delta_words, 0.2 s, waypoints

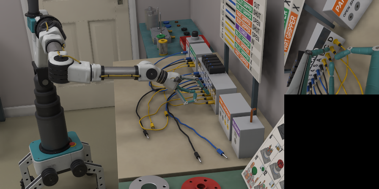R 227 806 1570, 86 50 7, -50 87 -4, 17, tips 0 -14 203, 14 8 146, -13 8 146. Base. Camera 877, -3 45 89, 100 6 0

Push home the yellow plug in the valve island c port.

R left 8 up 5 near 14 tipaway 0 close 1t500506499i500500501m500499500 B500500500
